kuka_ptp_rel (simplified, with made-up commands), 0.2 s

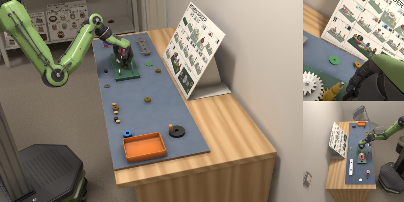R joints 7 26 122 -101 44, 467 -328 74, 1 -2 -100, 75 -66 2, 8, tips 15 35 124, 24 59 125, 7 59 126, -10 43 56. Torso joints 700. Base. Camera -294 -1529 780, 50 67 -55, 77 -63 -6

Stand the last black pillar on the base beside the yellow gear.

PTP_REL {A1 -0.52, A2 0.00, A3 -0.42, A4 1.08, A5 -0.21}
GRIP(0.0)
